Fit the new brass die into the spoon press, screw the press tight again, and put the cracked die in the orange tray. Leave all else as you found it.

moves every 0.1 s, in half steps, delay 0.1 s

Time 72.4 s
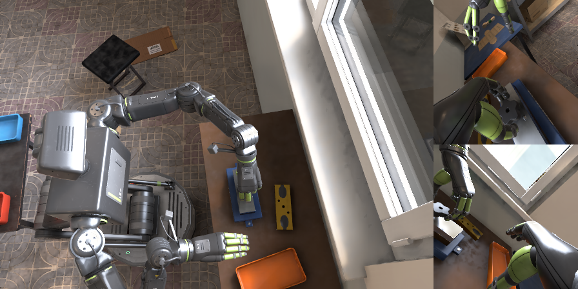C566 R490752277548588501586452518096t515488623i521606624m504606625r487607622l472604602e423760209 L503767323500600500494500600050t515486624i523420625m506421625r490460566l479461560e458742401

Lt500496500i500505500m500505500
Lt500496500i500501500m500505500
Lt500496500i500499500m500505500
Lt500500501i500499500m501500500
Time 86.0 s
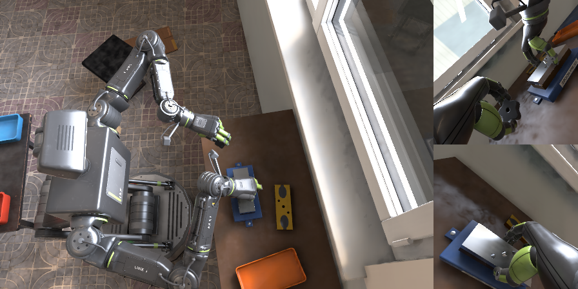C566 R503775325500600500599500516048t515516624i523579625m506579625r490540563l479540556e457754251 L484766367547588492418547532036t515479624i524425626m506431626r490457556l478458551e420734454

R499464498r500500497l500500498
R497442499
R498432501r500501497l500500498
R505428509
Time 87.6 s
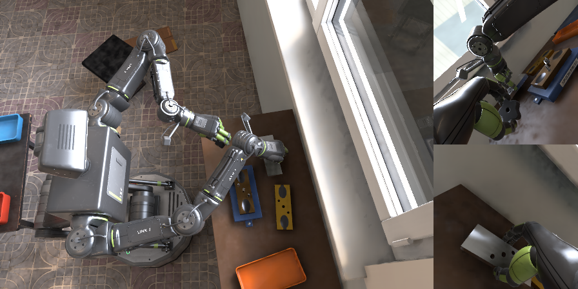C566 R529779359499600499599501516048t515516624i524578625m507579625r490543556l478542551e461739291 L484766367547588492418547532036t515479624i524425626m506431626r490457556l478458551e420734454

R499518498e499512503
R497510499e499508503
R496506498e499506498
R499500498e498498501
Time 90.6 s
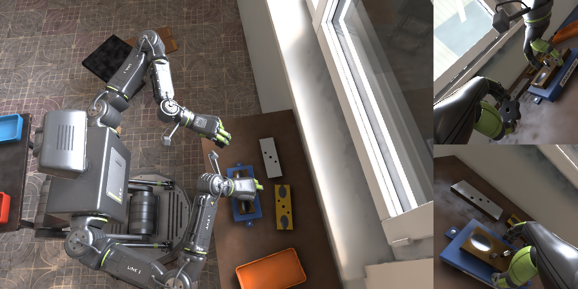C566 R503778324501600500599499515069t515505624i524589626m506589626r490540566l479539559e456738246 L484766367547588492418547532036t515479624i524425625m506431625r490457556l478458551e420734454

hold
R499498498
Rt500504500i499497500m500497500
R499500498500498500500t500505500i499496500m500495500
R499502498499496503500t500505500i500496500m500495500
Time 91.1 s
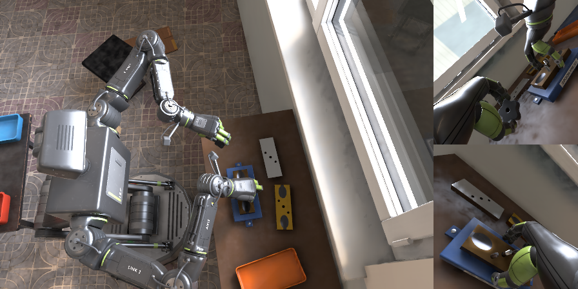C566 R503778325501600500599499515065t515507624i524587626m506587626r490540566l479539559e456739246 L484766367547588492418547532036t515479624i524426625m506431625r490457556l478458551e420734454

R499502498t500505500i500496500m500495500
Rt500504500i500496500m500495500
Rt500504500i500495500m500495500
Rt500504500i500495500m500494500
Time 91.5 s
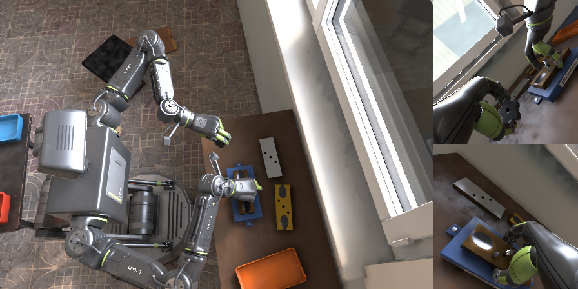C566 R503779324499600500599501517054t515513624i524582626m506581626r490540566l479539559e456739246 L484766367547588492418547532036t515479624i524426625m506431625r490457556l478458551e420734454

Rt500504500i500495500m500499500
Rt500509499m500495498
Rt501524495i499489498m500488496r500500497l500501498
Rt503536490i498482496m500481494l501500497
Rt503536490r500500497l501501497
R497496499t503537489i499480496m499479494r500500497l501501498
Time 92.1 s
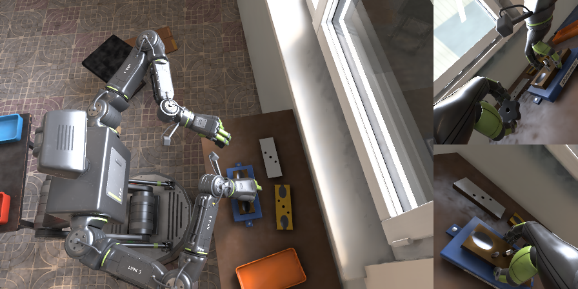C566 R503779324499600500599501517048t515516624i523579625m506579625r490541564l479539557e456739246 L484766367547588492418547532036t515479624i524426625m506431625r490457556l478458551e420734454

R497480499r500500497l500500498
R497460499r500500497l500500498
R497432499i498480496r500500497l500500498
R497410499502500496500e496454505
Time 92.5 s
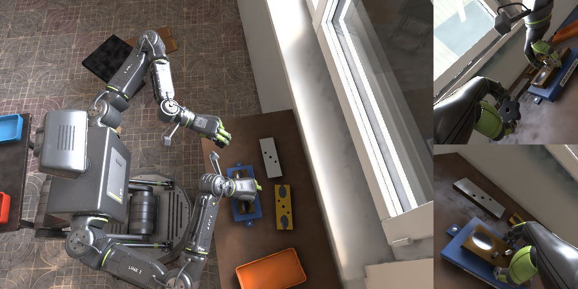C566 R503777324498600499599502517048t515516624i524579625m506578625r490540560l479540555e456738246 L484766367547588492418547532036t515479624i524426625m506431625r490457556l478458551e420734454

R500402493501504497500m500480494r500501498l500501498
R503416482500510500500
R513450452500526500500
R523482418500546500500r499501498l500501499
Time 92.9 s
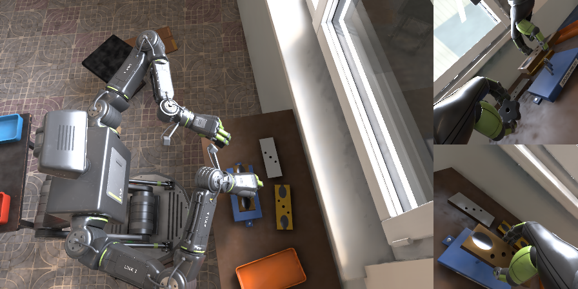C566 R504760323499600499599501513048t515516624i524578625m506578626r491541558l479541552e455729247 L484766367548588492418548532036t515479624i524426625m506431625r490457556l478458551e420734454

R528498399500556500500
R528500399500558500500e485496472
R527502400499558498500e488498477
R526502403499558498500e490502480
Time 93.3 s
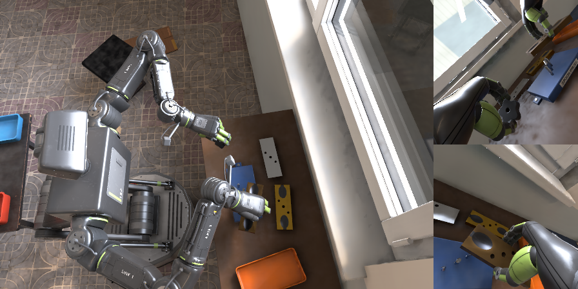C566 R510760303499600500597501475048t515515624i524578625m506578626r490542556l478542551e452728241 L484766367547588492418547532036t515479624i524426625m506431625r490457556l478458551e420734454

R527504400498558501500e495504487
R527502400498558501500e495502491
R528502402498558501500e498502497
R526502403498558501500e501502502
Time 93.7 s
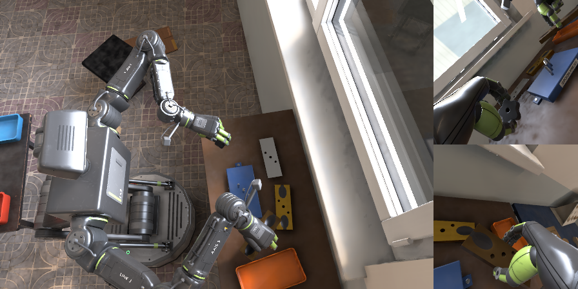C566 R516763282499600500576501435048t515515624i524578625m506578626r490542556l478542551e451730237 L484766367547588492418547532036t515479624i524426625m506431625r490457556l478458551e420734454

R525506406499556498500e501502502
R525512408499554498500e503508505
R516524432497540499500e507514508
R507534465498522501500e506518506 Lt503478495
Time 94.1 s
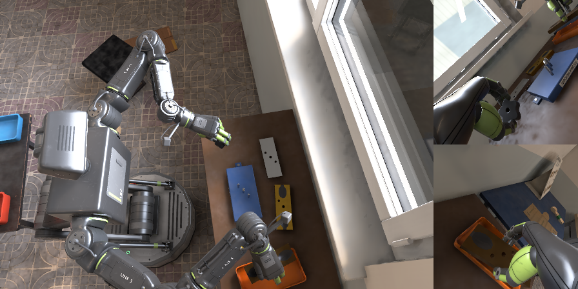C566 R523766261500600501542501409048t515515624i524578625m506578626r490542556l478542551e451731237 L484766367547588492418547532036t515479624i524426625m506431625r490457556l478458551e420734454

R501522490e504514502
R499502498499502498500e501502502
Re502496503
hold
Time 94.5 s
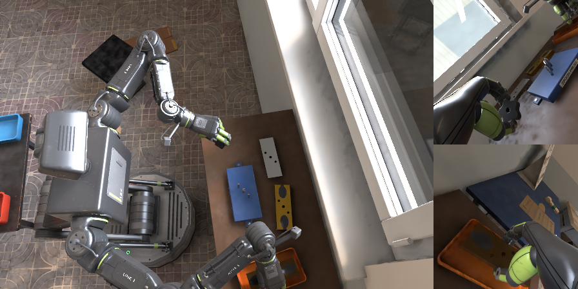C566 R525773255500600500533500406048t515516624i524578625m506578626r490542556l478542551e451734238 L484766367547588492418547532036t516479624i524426625m506431625r490457556l478458551e420734454

hold
R492498507500498500500
R485508514
R486518511
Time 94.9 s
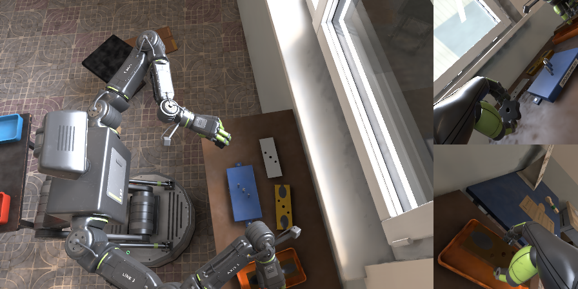C566 R524773256500600500533500406048t515516624i524578625m506578626r490542556l478542551e451735237 L484766367547588492418547532036t516479624i524426625m506431625r490457556l478458551e420734454

R493524504
R497522499
R497514499
R497506502
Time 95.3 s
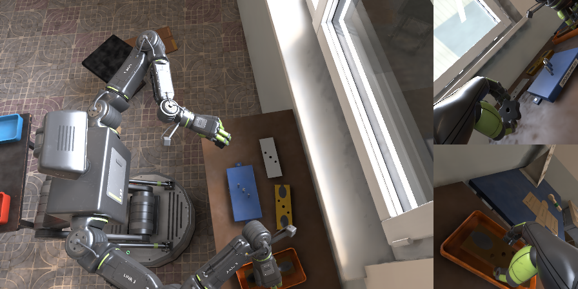C566 R523780257500600500534500406048t515515624i524578625m506578626r490542556l478542551e451738236 L484766367547588492418547532036t516479624i524426625m506431625r490457556l478458551e420734454

R497504502 Lt501478494m501506498
R497502499e501498502
R497498499e501498502
Re501500502
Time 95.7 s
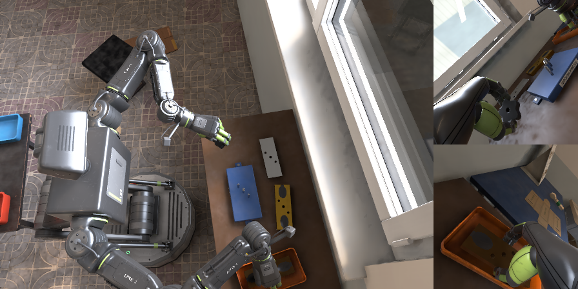C566 R523783257500600500534500406048t515515624i524578625m506578626r490542556l478542551e451739236 L484766367547588492418547532036t515479624i524426625m506431625r490457556l478458551e420734454

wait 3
Rt502532492i499484497m500483495r500501500
R497500499t501514498i499493499m500493498
R497496499t500499500i500501500m500501500r500499500
R498488501t500497500i500503500m500503500r500499500
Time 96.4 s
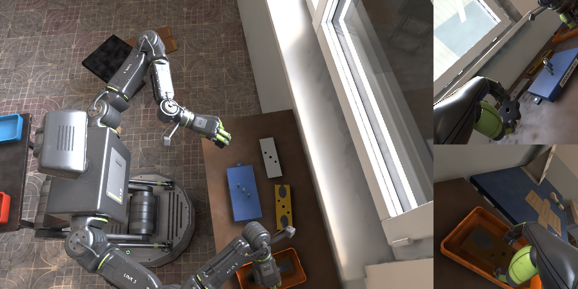C566 R523783257500600500534500406048t516515625i524578625m507578626r490542556l478542551e451739236 L484766367547588492418547532036t515479624i524425625m506431625r490457556l478458551e420734454

R498464501500498500500t500496500i500505500m500504500
R500440507498494497500t500493500i500507500m500506500r500500503l500499501
R504434526496482486500t500496500i500503500m500502500r500499504l501498505
R508440549495466475500t499500500i500499500r500501505l500499504e492474491
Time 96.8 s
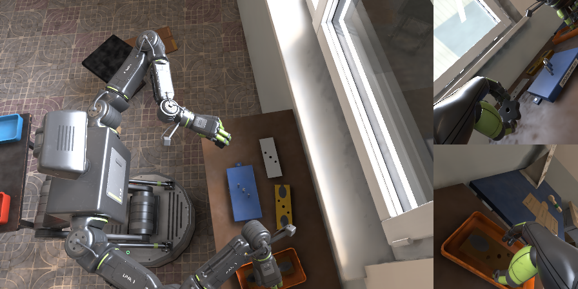C566 R523776258501600500535499406058t516510625i524584625m506583626r490541557l478541551e451736236 L484766367547588492418547532036t515479624i524425625m506431625r490457556l478458551e420734454

R513458560492456467500r500499505l500499503e488484484
R515478568491450466500r500499505l500500502e486498480
R516492574490446471500t500501500
R518492578489442478500r500500502l501500502
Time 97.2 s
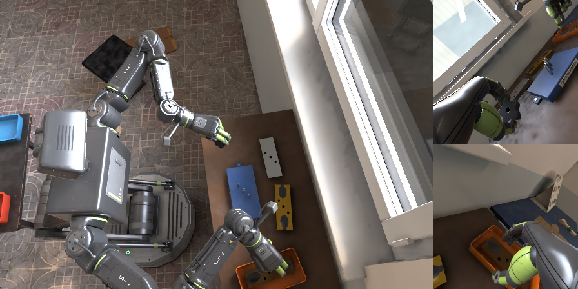C566 R526768271523597498561484422059t515510625i524583625m506583626r490540564l478540556e449733233 L484766367547588492418547532036t515479624i524425625m506431625r490457556l478458551e420734454

R522498580490440494500r500500501
R527504580490440511500l500500502
R527506577490442522500e524492539
R528510574491446528500e526486552
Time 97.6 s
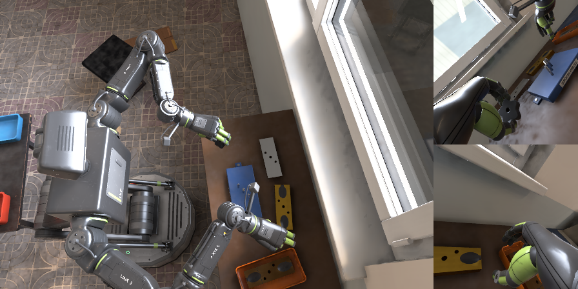C566 R532767288527596502587476458058t515510625i524583625m506583626r490540566l479540558e450734235 L484766367548588492418547532036t515479624i524425625m506431625r490457556l478458551e420734454

R527518577493450532500l501499501
R525530576492458530500
R520534565495474519500
R513534546500488507500
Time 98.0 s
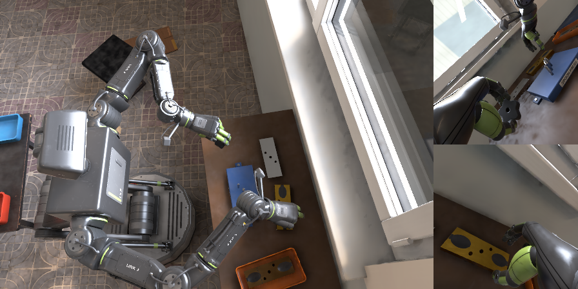C566 R537772305503600500600497494058t515510625i524583625m506583626r490540566l479539560e457733250 L484766367547588492418547532036t515479624i524425625m506431625r490457556l478458551e420734454

R506522522
hold
R499498498
hold
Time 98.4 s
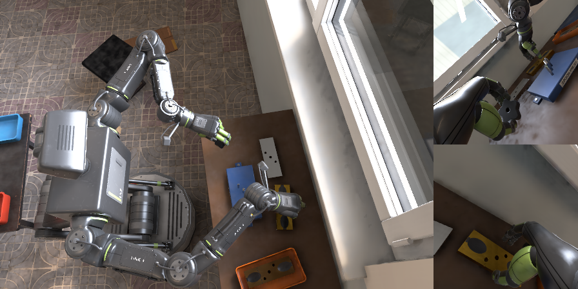C566 R539777311500600500600500500058t515510625i524583625m506583626r490540566l479539560e459736257 L484766367547588492418547532036t515479624i524425625m506431625r490457556l478458551e420734454

R499500498t500497500i500503500m500503500
R496514498
R496528498
R496534498500498500500
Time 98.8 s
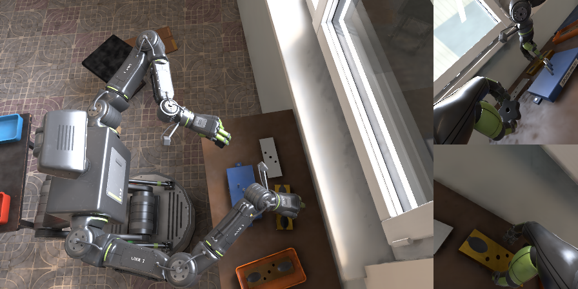C566 R539780311500600500600500500063t515508625i524586625m507586626r490540566l479539560e459737256 L484766367547588492418547532036t515479624i524425625m506431625r490457556l478458551e420734454

R496528498
R496516500
hold
hold
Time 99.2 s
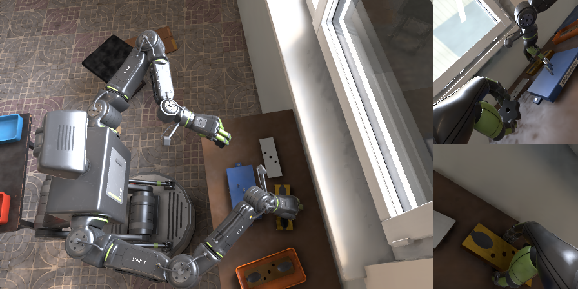C566 R538785311500600500600500501064t515507625i524586625m507586626r490540566l479539560e459740255 L484766367547588492418547532036t515479624i524425625m506431625r490457556l478458551e420734454

hold
hold
hold
R498496497
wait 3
Rt500504500i500495500m500495500
hold
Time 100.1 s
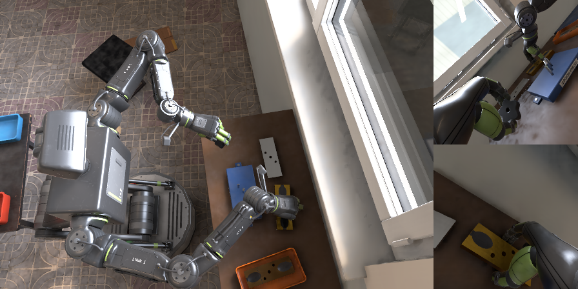C566 R538785311500600500600500501064t515507625i524586625m507586626r490540566l479539560e459740255 L484766367547588492418547532036t515479624i524425625m506431625r490457556l478458551e420734454

Rt500504500i500495500m500495500
Rt500504500i500495500m500494500
Rt500504500i500499500
Rt500504500m500500499
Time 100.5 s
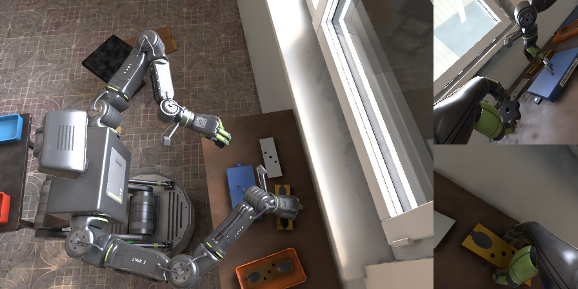C566 R538785311500600500600500501054t515512625i524581625m507581626r490540566l479539560e459740255 L484766367547588492418547532036t515479624i524425625m506431625r490457556l478458551e420734454

Rt500500499i500499500m500498499
Rt501513498i499492499m500491498r500500499l500501499
Rt502526495i498485498m499484496r500500497l500500497
Rt503536490i498480496m499480494
R496484500r500500497l501500497
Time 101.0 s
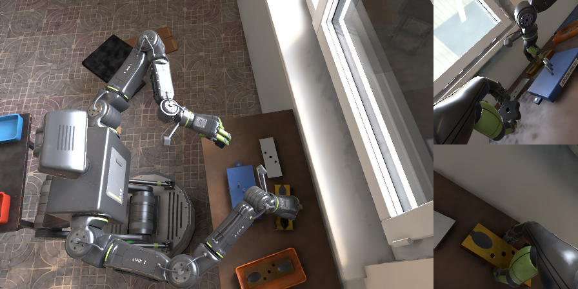C566 R538785311500600500600500501048t515516624i523579625m506579625r490540564l479539558e459740255 L484766367547588492418547532036t515479624i524425625m506431625r490457556l478458551e420734454

R489460502t503536490i499480496m499479494r500500497
R482430506r500500497l501501498e497460499
R476400510t503537489r500500497l500500498
R458390516501498497500
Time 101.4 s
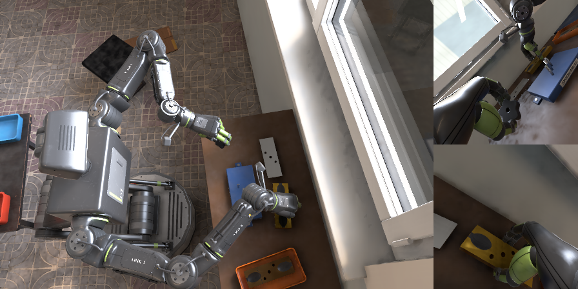C566 R536777312499600500600501501048t515515625i524578625m506578625r490540561l479540555e459736255 L484766367547588492418547532036t515479624i524425625m506431625r490457556l478458551e420734454

R439406523500494500500m500481494r500501497l500500498
R423438527500490500500
R412468532500486500500e488482477
R410484533500486500500r499501499l500501499e489488478
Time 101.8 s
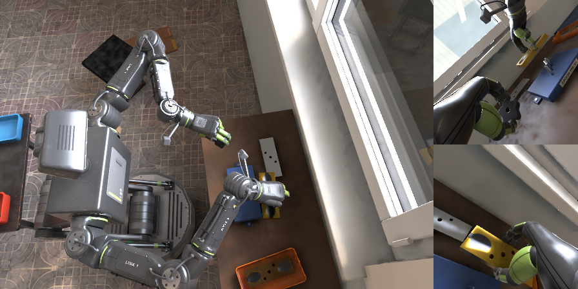C566 R522762317500600500600500506048t515515625i524578625m506578626r490541558l479540553e457728252 L484766367547588492418547532036t515479624i524425625m506431625r490457556l478458551e420734454

R412488532501488502500e492488486
R427496525501490502500e495494491
R452508517501492502500r500501499l500501499e499504494
R476510507e501508497
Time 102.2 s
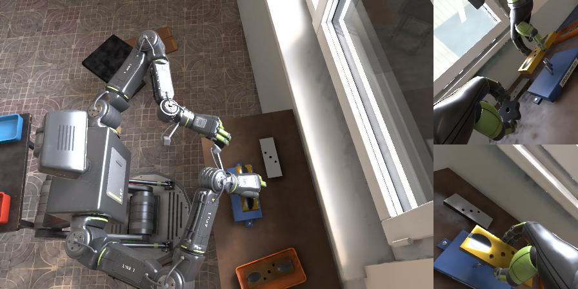C566 R505763324500600500599500515048t515515625i524578625m506578626r490541557l478541552e455726247 L484766367547588492418547532036t515479624i524425625m506431625r490457556l478458551e420734454

R491502501e501502502
R497492499500500500500e500498500
R497488499e501498502
Re500500500
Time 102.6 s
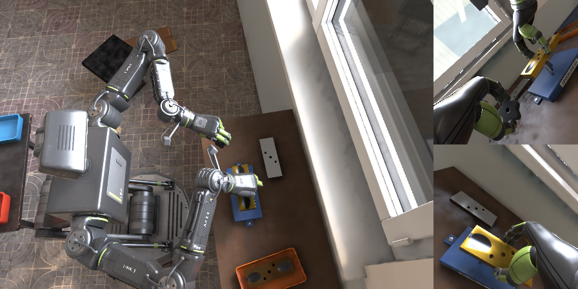C566 R503765324500600500599500516048t515515625i524578625m506578626r490542556l478541551e455727247 L484766367547588492418547532036t515479624i524425625m506431625r490457556l478458551e420734454

hold
hold
R500492496508500502500
R501498495514500503500
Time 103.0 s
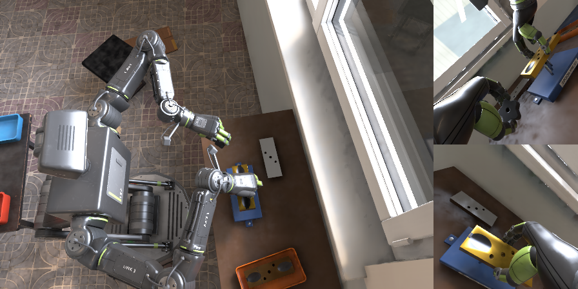C566 R503765324500600501599500516048t515515625i524578625m506578626r490542556l478541551e455728247 L484766367547588492418547532036t515479624i524425625m506431625r490457556l478458551e420734454

R500502496511500503500
R497502499
R497500499
R497498499
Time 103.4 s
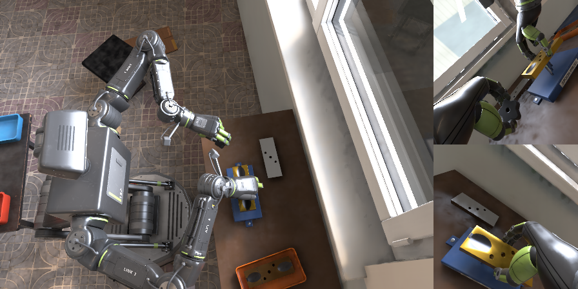C566 R504767324498600507599501516048t514515625i524578625m506578626r490542556l478541551e454731244 L484766367547588492418547532036t515479624i524425625m506431625r490457556l478458551e420734454

R497494499
hold
hold
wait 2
R499498498
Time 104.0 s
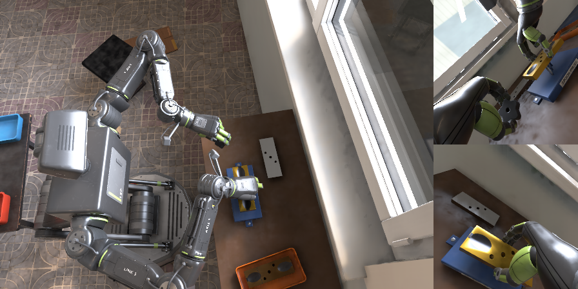C566 R504768324498600507599501516048t514515625i524578625m506578626r490542556l478541551e454731244 L484766367547588492418547532036t515479624i524425625m506431625r490457556l478458551e420734454

R499508498
R496514498e500508496
R496514498e500504500
R499514498e501504502
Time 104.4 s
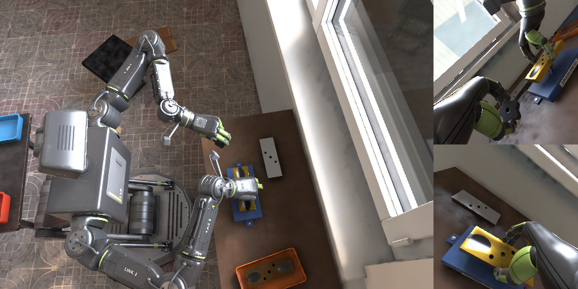C566 R504771324498600507599501516048t514515625i524578625m506578626r490542556l478541551e454733244 L484766367547588492418547532036t515479624i524425625m506431625r490457556l478458551e420734454

R499512498e501510497
R498508497503500501500t505538488r500501499e500510496
R498508497e500506500
R499504498501502502500e500502500
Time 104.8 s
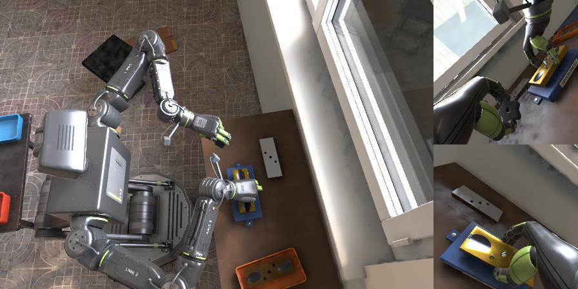C566 R504776324497600508599501516048t514515625i524578625m506578626r490542556l478541551e454735243 L484766367547588492418547532036t515479624i524425625m506431625r490457556l478458551e420734454

R497498499e501500502
R497496499e501500502
R499496498e501502502
Re501502502
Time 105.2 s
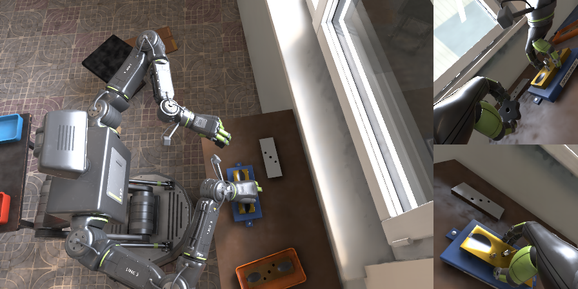C566 R504779324497600508599502515048t515515624i524578625m506578626r490543556l478542551e454736243 L484766367547588492418547532036t515479624i524425625m506431625r490457556l478458551e420734454

hold
hold
R497498499t502520497i499490499m500490498
R497496499t500501500i500500501m500499500
